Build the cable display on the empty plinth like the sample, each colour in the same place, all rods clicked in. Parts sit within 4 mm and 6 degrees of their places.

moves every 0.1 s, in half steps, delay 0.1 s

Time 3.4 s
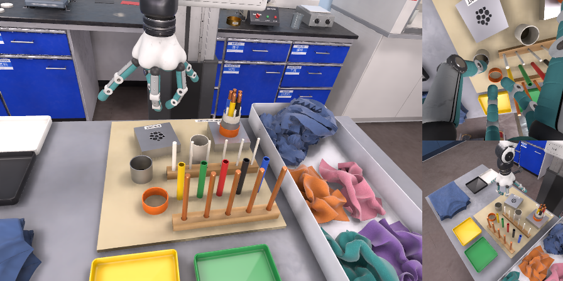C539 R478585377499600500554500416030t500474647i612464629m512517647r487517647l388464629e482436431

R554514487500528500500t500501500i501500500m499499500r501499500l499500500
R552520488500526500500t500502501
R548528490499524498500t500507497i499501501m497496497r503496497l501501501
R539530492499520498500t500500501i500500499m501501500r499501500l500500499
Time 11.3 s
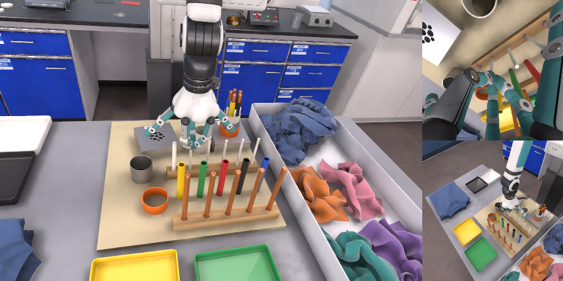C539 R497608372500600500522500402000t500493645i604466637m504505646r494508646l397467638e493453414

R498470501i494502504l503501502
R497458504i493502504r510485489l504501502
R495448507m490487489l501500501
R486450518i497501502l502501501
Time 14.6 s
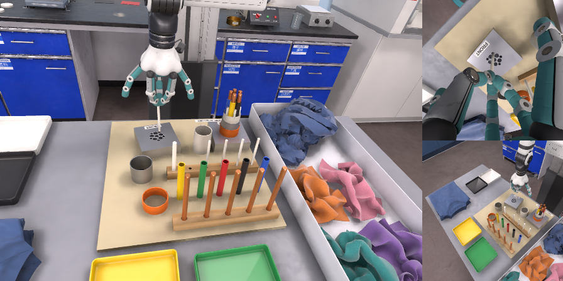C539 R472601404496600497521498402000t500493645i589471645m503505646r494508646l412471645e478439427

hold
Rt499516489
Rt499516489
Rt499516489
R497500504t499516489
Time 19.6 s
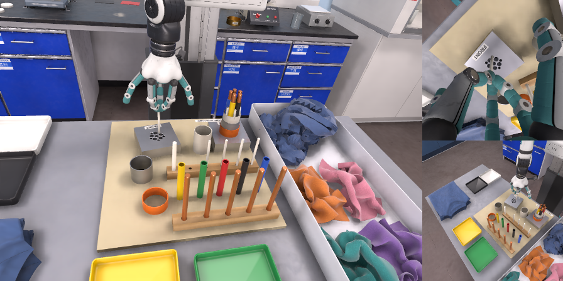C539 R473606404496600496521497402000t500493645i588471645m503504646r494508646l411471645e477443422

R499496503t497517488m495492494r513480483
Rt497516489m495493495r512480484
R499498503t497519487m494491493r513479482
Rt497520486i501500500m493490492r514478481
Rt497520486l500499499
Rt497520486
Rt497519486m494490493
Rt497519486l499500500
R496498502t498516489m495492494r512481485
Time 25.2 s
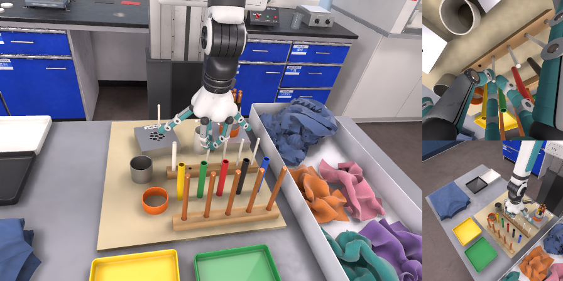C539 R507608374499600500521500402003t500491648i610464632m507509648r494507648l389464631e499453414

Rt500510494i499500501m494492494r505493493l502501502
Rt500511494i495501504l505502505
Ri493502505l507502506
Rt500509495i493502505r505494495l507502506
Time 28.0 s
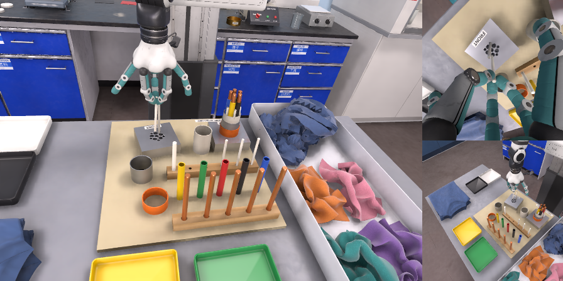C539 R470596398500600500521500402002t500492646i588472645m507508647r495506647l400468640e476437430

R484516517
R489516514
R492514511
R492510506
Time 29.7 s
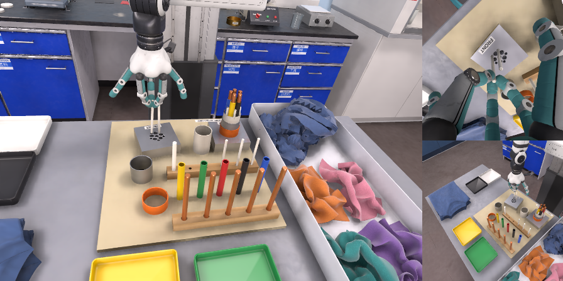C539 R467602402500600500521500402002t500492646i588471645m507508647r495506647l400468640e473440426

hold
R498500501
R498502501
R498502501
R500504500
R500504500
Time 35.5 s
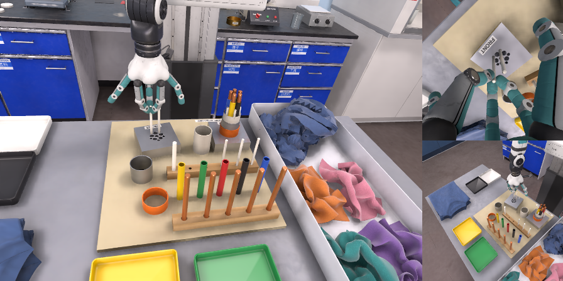C539 R466606401500600500521500402004t500491647i588471645m507509647r494507647l400468640e471444423

Rt500499499m501501499
Rt500495500i504499498m503504500r497504500l498499498
Rt500493500i511496494m503505500r496506500l494498495
Ri517494490l495498496
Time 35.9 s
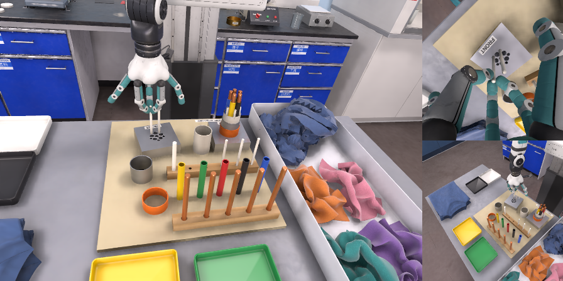C539 R466606401500600500521500402008t500489646i589471644m508511646r493509646l400468640e471444423

Rm501501500l488496490
R501494502i513496491
R501488502i509497493l492497494
R501476502
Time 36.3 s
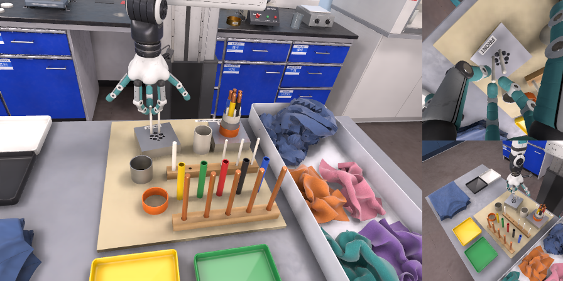C539 R466605401500600500521500402018t500483646i607465634m510514646r490514646l394466635e471443423

R503462501l496499496
R512458492l496499496
R532466480
R549476467i501500499
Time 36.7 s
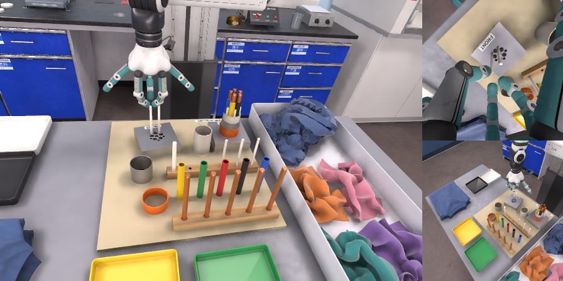C539 R467598401500600500521500402018t500483646i612464630m510514646r490514646l389464630e474438429

R560490459
R566498457
R568502458501500497500
R567500456
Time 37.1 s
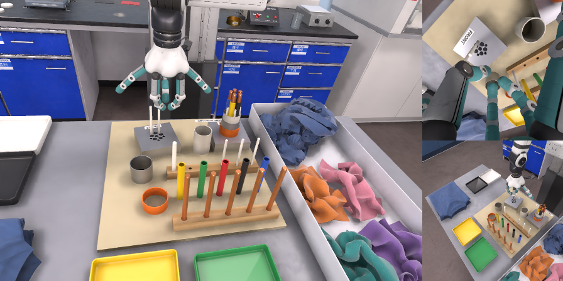C539 R480596392499600500521500402018t500483646i613464629m510514646r490514646l387463629e482438428

R568500453
R570498457
R571498463
R568498471
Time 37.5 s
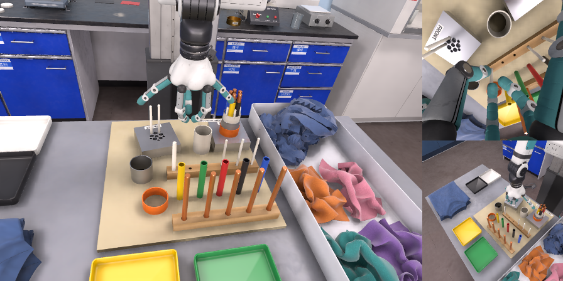C539 R496596382500600500521500402018t500483646i613464629m510514646r490514646l387463629e491441425

R564498480
R560500486
R555506489
R543514492
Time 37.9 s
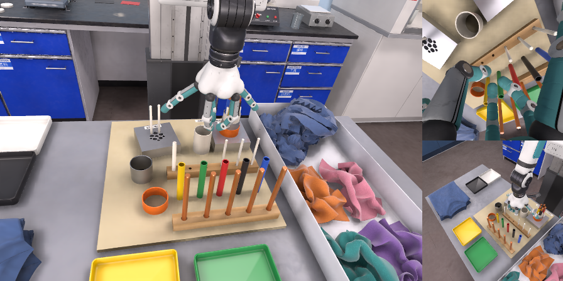C539 R510596377500600500521500402018t500483646i613464629m510514646r490514646l387463629e499443423

R529524495
R515532499
R504534500
R499530503
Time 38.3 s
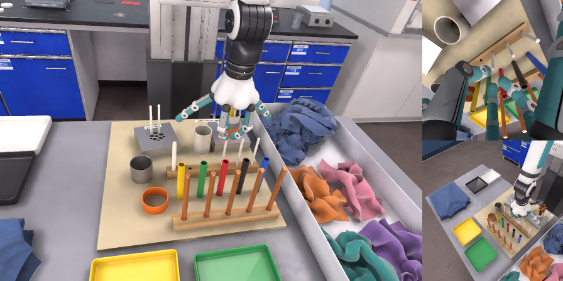C539 R518601375500600500521500402018t500483646i613464629m510514646r490514646l387463629e504448420

R496524502
R496518502
R496512502
R498506501
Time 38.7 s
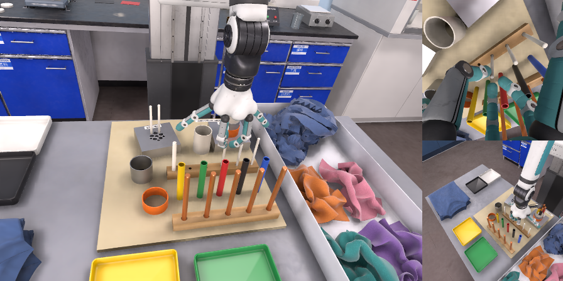C539 R518607375500600500521500402018t500483646i613464629m510514646r490514646l387463629e505452416

hold
hold
hold
R497498504
R496498506
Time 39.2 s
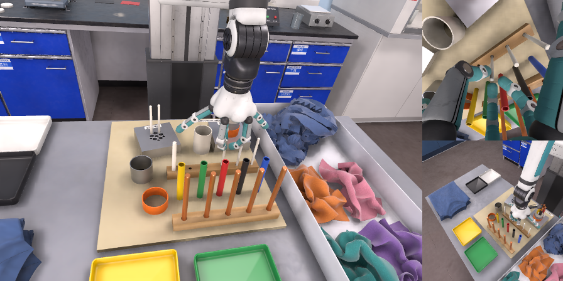C539 R518608375500600500521500402018t500483646i613464629m510514646r490514646l387463629e505453416

R496498506
R496498506
hold
hold
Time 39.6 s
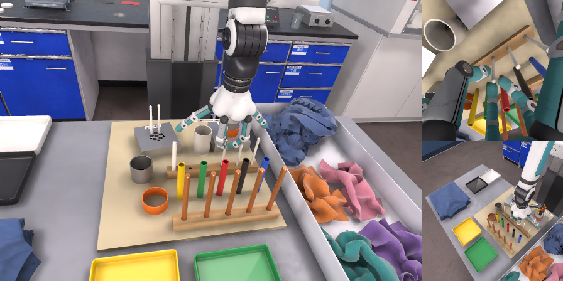C539 R518608377500600500521500402018t500483646i613464629m510514646r490514646l387463629e505453416

hold
Rt500503500m498498500r502498500
Rt500504500m497497500r503497500
Rt500504500m497496500r503496500
Rt500504500m497496500r503496500
Rt500504500m497496500r503496500
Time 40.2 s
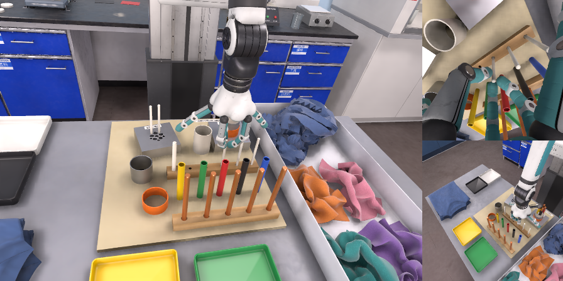C539 R518608376500600500521500402012t500486646i613464629m508511647r492511647l387463629e505452416

Rt500504500m497496500r503496500
Rt500504500m496495500r504496499
Rt500499500m497496501r505494502
Rt500504497i499500501m497496496r503496497l501500501
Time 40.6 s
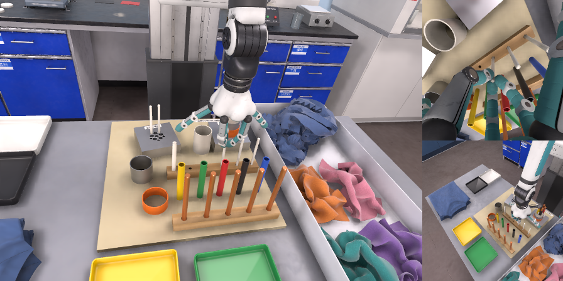C539 R518608376500600500521500402004t500490647i613464629m506508648r494508647l387463629e505452416

Rt500510494i494502505m494493493r505492492l504501504
Rt500515491m493492491r507491489l506502505
Ri494502505m494492493r506491491l506502505
Rt500512493i494502505r507490492l506502505
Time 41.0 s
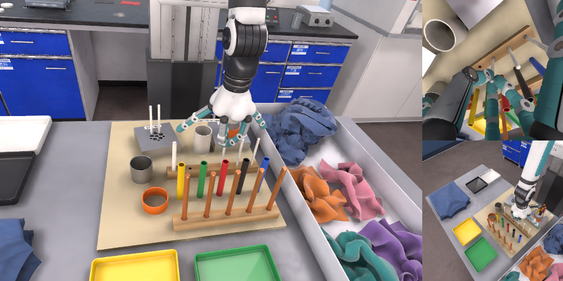C539 R518608376500600500521500402001t500491646i609465633m505506646r495507647l390464632e505452416

R498494501i494502505r506489492l506502505
R499490503i494502504l506502504
R497484504i494502504l506502504
R499480503i493502504l506502504
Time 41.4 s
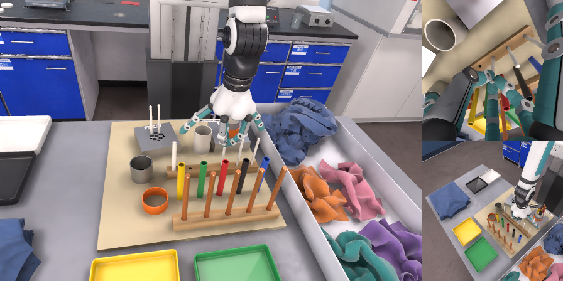C539 R518607377500600500521500402001t500492646i602467638m505507646r495508647l398467638e505452417

R499474503i493502504l507502504
R497466504i493502504r506488492l507502504
R493460504i493502503m495491494l506502503
R488456503l505502503
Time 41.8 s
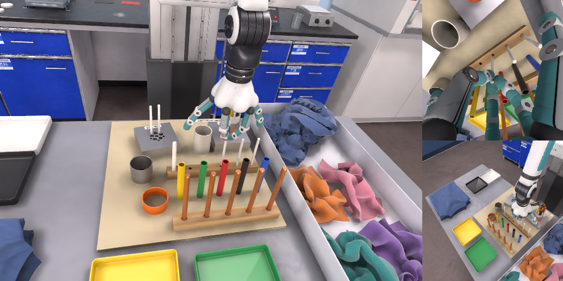C539 R518602377500600500521500402001t500491646i594469643m505507646r495507647l406469642e504448420

R477462507
R460474513
R447486515500496500500
R442496513500490500500
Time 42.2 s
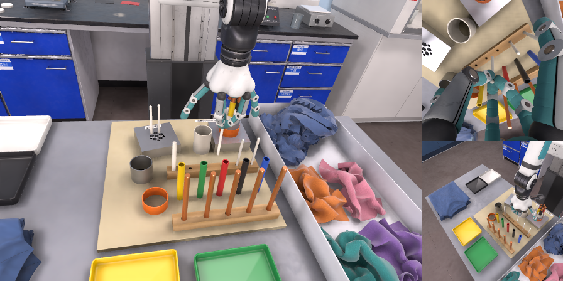C539 R513594378500600500521500402001t500491646i589471645m505507646r494507647l410471645e500442425

R442500513500482500500
R441502516500476500500
R440500518500472500500
R440498518501468502500
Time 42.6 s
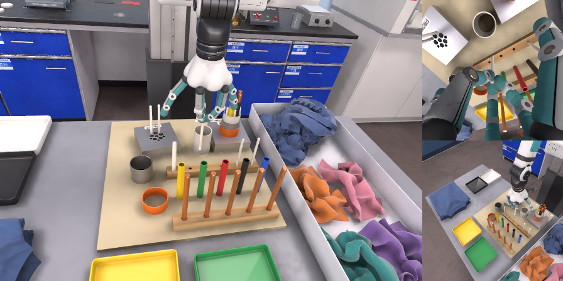C539 R501594381501600500533500406001t500491646i589471645m505507646r494507647l411471645e494440426

R442498517501466502500
R444500518500464500500
R447500519500464500500
R447500519500466500500
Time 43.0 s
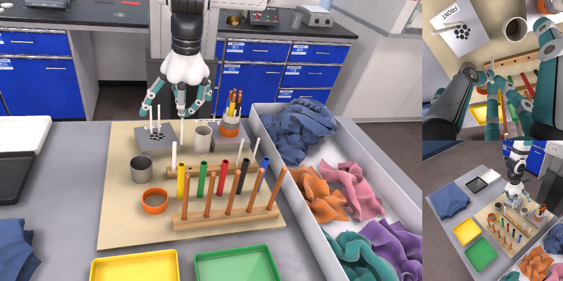C539 R488594384501600500556500417001t500491646i589471645m505507646r494507647l411471645e487439426

R451500517498470501500m496491495r506488491
R453500518498474501500
R458502518501478502500
R459502516501480502500
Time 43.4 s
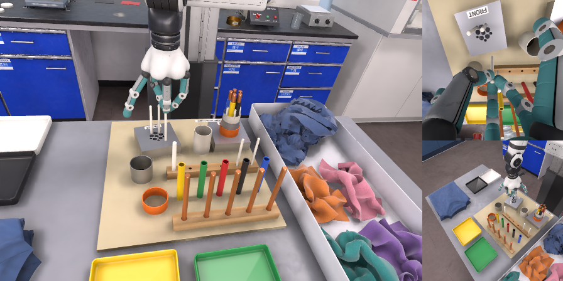C539 R478595388501600500574499433001t500491646i589471645m505506646r494507646l411471645e480438428

R464502513500484500500
R469502513500488500500
R474506515
R479512517499498503500
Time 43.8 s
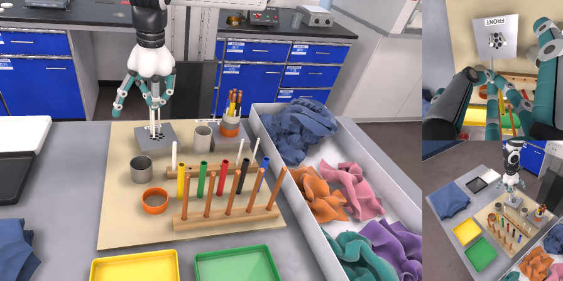C539 R470596391501600500582500442001t500491646i589471645m505506646r494507646l411471645e476438428

R484514517
R491512513500500500500
R495510512
R496510511
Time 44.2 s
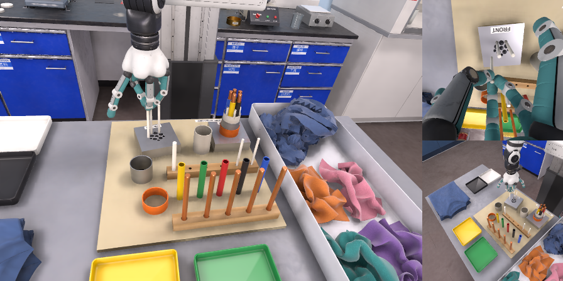C539 R466598394500600500582500443001t500491646i589471645m505506646r494507646l411471645e473440427

R499508507
R500504504
R500502504
hold
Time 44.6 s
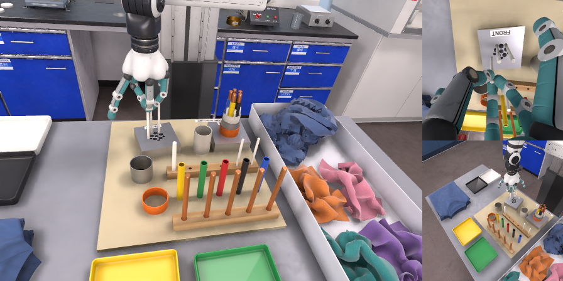C539 R466600395500600500582500443001t500491646i589471645m505506646r494507646l411471645e473441426

hold
hold
R501500506
R504502509
R505502511
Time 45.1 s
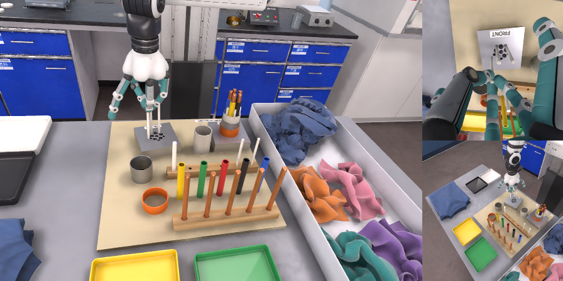C539 R466601395500600500582500443001t500491646i589471645m505506646r494507646l411471645e473441425

R503502510
hold
R500502504
hold
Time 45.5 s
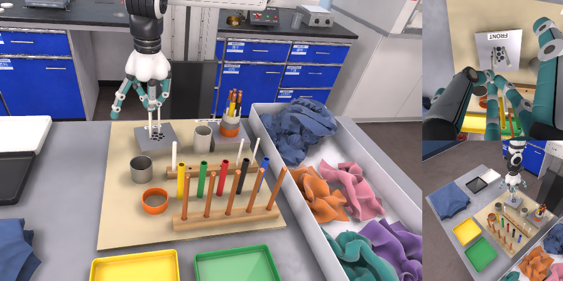C539 R467601397500600500582500443001t500491646i589471645m505506646r494507646l411471645e473441425

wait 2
R499498503
Rr505487492
hold
R499502503
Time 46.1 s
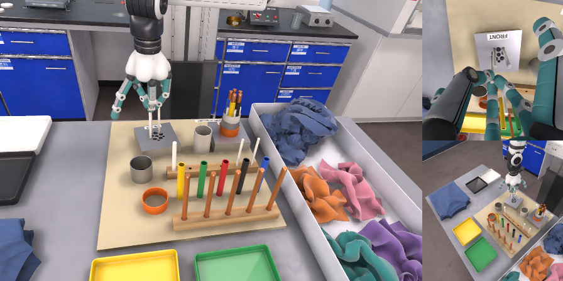C539 R467602397500600500582500443001t500491646i589471645m505506646r494507646l411471645e473441425

R501504502
R500504500
R499502498
R497504499
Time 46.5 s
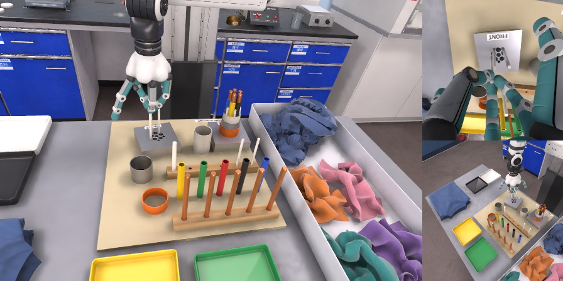C539 R467603397500600500582500443001t500491646i589471645m505506646r494507646l411471645e473442424

R497504499
R498506496
R498506496
R499506498
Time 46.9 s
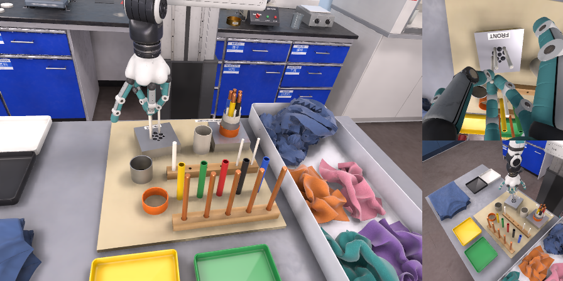C539 R467604396500600500582500443001t500491646i589471645m505506646r494507646l411471645e473443423

R498506501
R499506503
R499506503
R501506502t499512493m496493496r507488492
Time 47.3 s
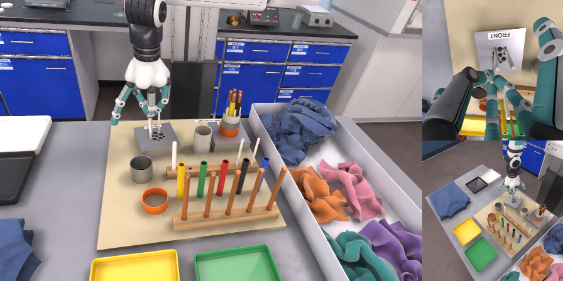C539 R467606396500600500582500443001t500491646i589471645m505506646r494507646l411471645e472445422

R500508500
R500508500
R499498503
hold
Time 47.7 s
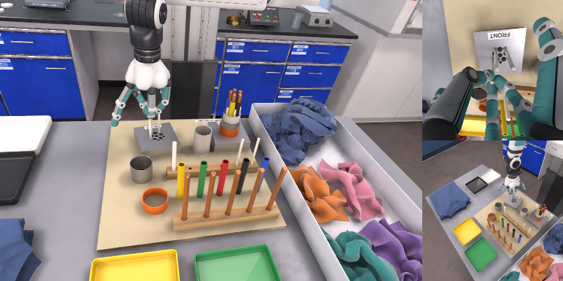C539 R467606396500600500582500443001t500491646i589471645m505506646r494507646l411471645e472445421

hold
Rt499511493m495492495
hold
hold
R500500500
hold
hold
R501498502
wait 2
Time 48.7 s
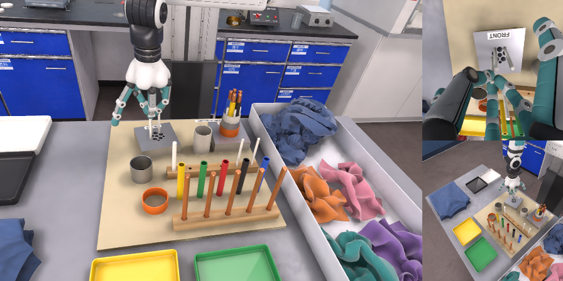C539 R467606396500600500582500443001t500491646i589471645m505507647r494507647l411471645e473445421

R498496501
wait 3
R498496501
hold
R496494502
R498494501
R499498503
hold
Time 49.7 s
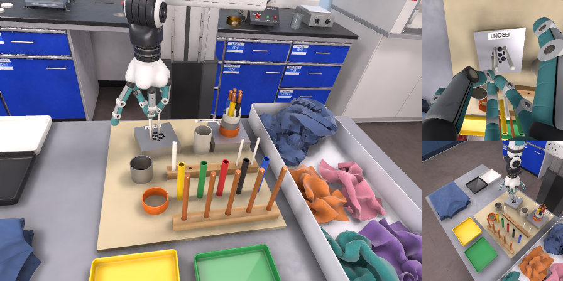C539 R467606396500600500582500443002t500491646i589471645m506507647r494507647l411471645e472445422

R498498501
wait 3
Rt499511493r506488492
Rt499505497m497496498r503494497
Rt500499500m500501500r500501500
hold
Rm500501500r499501500
Rt500500499m500501499
Rt500498500i503499499m501502500r498501500l497499499
Rt500494500i506498497m504505499r497504499l495498497
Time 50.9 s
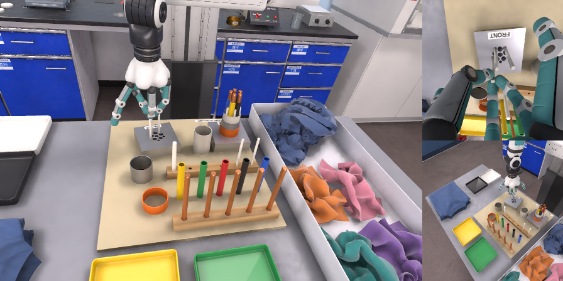C539 R467606396500600500582500443006t500489646i589471645m507509647r493509647l410471645e472445422

Ri512496493m503505499l488496493
Ri513496492m502503500l485495490
Ri512496492l485495489
R499494503i509497494
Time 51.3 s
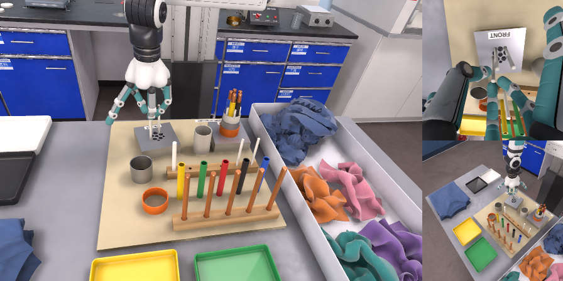C539 R467606395500600500582500443016t500484646i601467638m510513646r491512646l397466637e472445421

R498486505i507498495l493498494
R498474505i506498495
R499466503i504499496
R509464496i503499497
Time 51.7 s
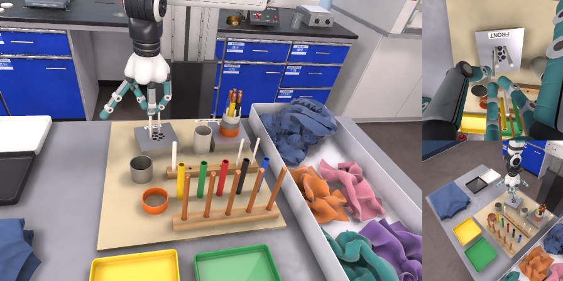C539 R467602396500600500582500443016t500484646i610464631m510513647r490513646l388464630e473442424

R525464488500504500500
R544474481500510500500l499500499
R558490474500518500500
R565500468499526498500
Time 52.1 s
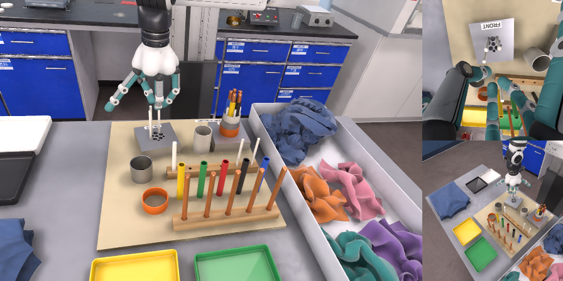C539 R474596393500600500579500439016t500484646i612463629m510513647r490513646l388464630e477438428

R567502465499530498500
R567500465500532500500
R566498467500534500500
R568496471499534498500
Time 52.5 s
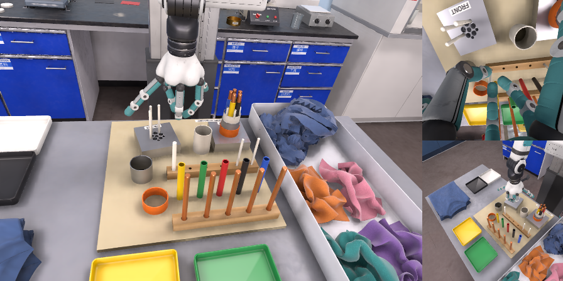C539 R489596385499600500563501422016t500484646i612463629m510513647r490513646l387464629e486440425

R569494473499536498500
R569494477499534498500
R570498484499532498500
R569498491499530498500
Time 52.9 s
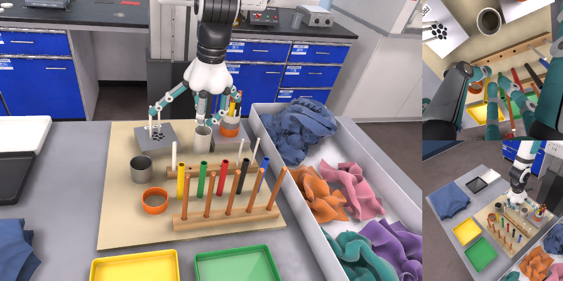C539 R504595379500600500541500409016t500484646i612463629m510513647r490513646l387464629e495442424

R565498497499526498500
R560498500499518498500
R555498502499512498500
R548504503499508498500
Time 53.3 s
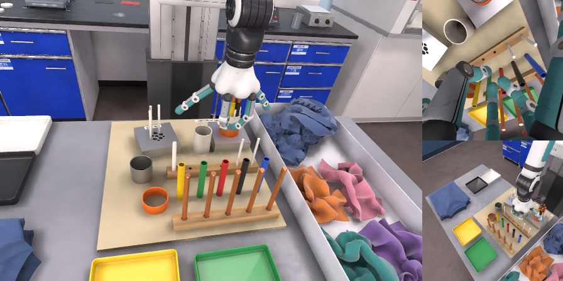C539 R519596378500600500524500403016t500484646i612463629m510513647r490513646l387464629e503443424

R544514503
R533524504
R519530502
R505530502
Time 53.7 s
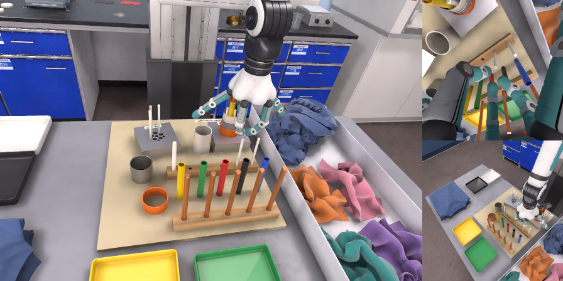C539 R528600378500600500522500402016t500484646i612463629m510513647r491513646l387464629e509446423

R497528504
R496524502500500500500
R496520502
R498514501
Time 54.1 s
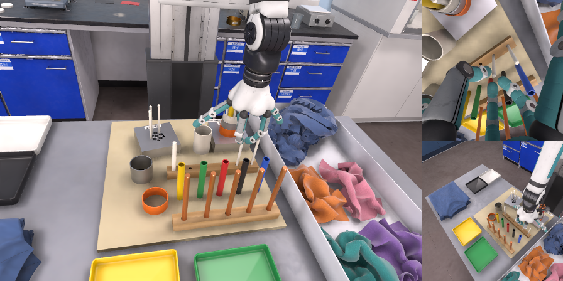C539 R528606378500600500522500402016t500484646i612463629m510513647r490513646l387464629e511451420

R496510500
R496504500
hold
hold
